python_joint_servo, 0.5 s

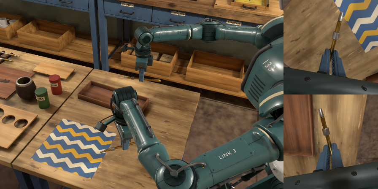R joints 71 29 -71 72 71 -94 28, 561 -186 83, 0 0 -100, 20 -98 0, 7. L joints 68 41 -72 94 74 -94 89, 490 201 83, 0 0 -100, 64 -77 0, 7. Torso joints 386. Base. Camera 260 784 816, 23 -74 -63, -95 -32 4
right.servo_j([1.245, 0.503, -1.240, 1.252, 1.247, -1.637, 0.485])
right.gripper.move(0.007)
left.servo_j([1.193, 0.714, -1.264, 1.636, 1.290, -1.637, 1.562])
left.gripper.move(0.007)
torso.move(0.386)
base.move(0.000, 0.000, 0.000)

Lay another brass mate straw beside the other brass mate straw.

right.servo_j([1.264, 0.534, -1.237, 1.327, 1.274, -1.671, 0.318])
right.gripper.move(0.000)
left.servo_j([1.227, 0.721, -1.267, 1.667, 1.321, -1.663, 1.243])
left.gripper.move(0.000)
